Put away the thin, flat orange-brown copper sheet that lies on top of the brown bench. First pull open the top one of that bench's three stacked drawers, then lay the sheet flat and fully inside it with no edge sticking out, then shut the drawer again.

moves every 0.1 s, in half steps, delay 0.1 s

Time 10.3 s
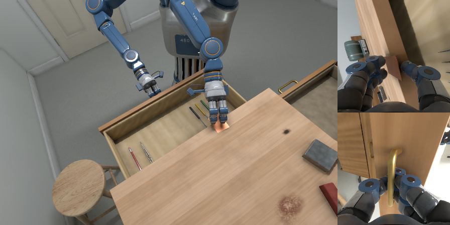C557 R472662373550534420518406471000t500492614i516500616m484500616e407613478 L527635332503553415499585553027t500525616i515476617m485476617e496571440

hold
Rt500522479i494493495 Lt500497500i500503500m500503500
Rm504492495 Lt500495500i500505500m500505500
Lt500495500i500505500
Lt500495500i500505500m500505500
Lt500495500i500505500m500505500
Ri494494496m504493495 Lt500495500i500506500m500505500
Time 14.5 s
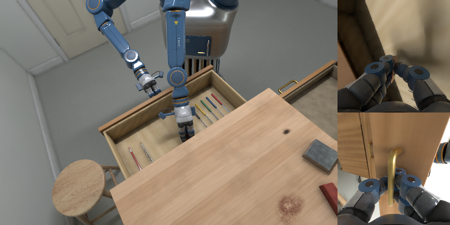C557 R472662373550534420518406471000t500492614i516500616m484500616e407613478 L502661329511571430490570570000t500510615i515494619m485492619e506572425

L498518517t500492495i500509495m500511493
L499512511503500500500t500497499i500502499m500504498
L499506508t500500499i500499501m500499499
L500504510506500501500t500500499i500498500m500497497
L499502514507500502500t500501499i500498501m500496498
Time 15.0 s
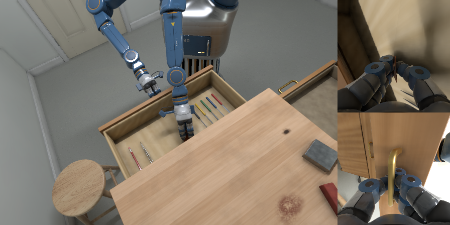C557 R472662373550534420518406471000t500492614i516500616m484500616e407614478 L501664333511571430489570570000t500512616i515493619m485490620e503575428

Rt501524475i491497498 L500498516508500501500t500501499i500497501m500497497
L497500518511500501500t500505500i500491498m500493499
L495498519513500503500t500508500i500486495m500491499
L497498521513500503500t500508500i500488497m500494500
L498500523511500501500t500504500i500491499
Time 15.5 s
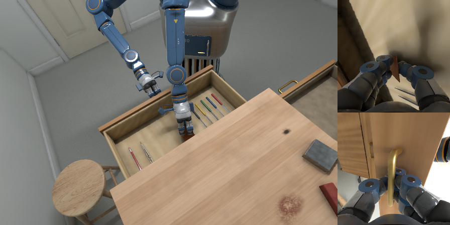C557 R472662373550534420518406471000t500492614i516500616m484500616e407614478 L501665337509577437488563576008t500517615i515489618m485484617e507569426

L497500521510500502500i500496501
L499498511m500500501
hold
hold
L501476502t500499501
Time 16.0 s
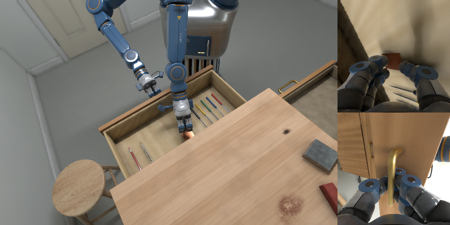C557 R472662373550534420518406471000t500492614i516500616m484500616e407614478 L500665340509581443487558580018t500521615i515481617m485481617e510565424

R500494500 L501450502
R505494491 L504422505e527432504
R515494477 L509404505e535418508
R523494462 L515398506
R532496450 L518398509t500502500i500497501m500498500
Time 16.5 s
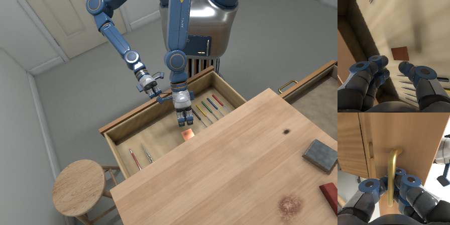C557 R473662371550534420518406471000t500492614i516500616m484500616e408614475 L501650341508581442487558580017t500521616i515481617m485481618e515551425

R540498438i490497498m507496497 L524400514t500508500i500492501m500492500
R546498430 L534404516t500513500i500487501m500487500
R548498426 L545412520t500517500i500483500m500482500
R548498426 L552418525t500516500i500484500m500484500
R548496426 L551432528
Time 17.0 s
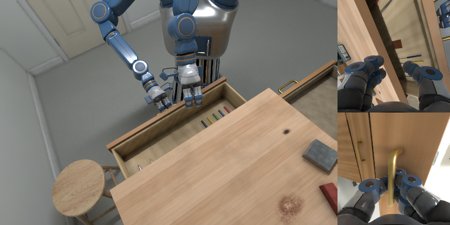C557 R485662353550534420518406471000t500492614i515501616m484501616e418614457 L509623345508581442487558580038t500531617i515471618m485471618e527530432

R548496426 L544450525t500506499
R550498425 L539466519
R549498428 L528478515
R543498439 L516490507
R535498448
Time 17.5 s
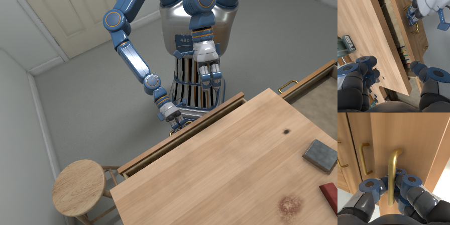C557 R498662332550534420518406471000t500492614i515501616m484501616e436615438 L521610351508581442487558580059t500542616i515460618m485460618e537518439

R525498461
R518496475
R512496483 L500498503
R508498488t500519482i496497498m503496497
R505498493t500507495i498499499m502499499
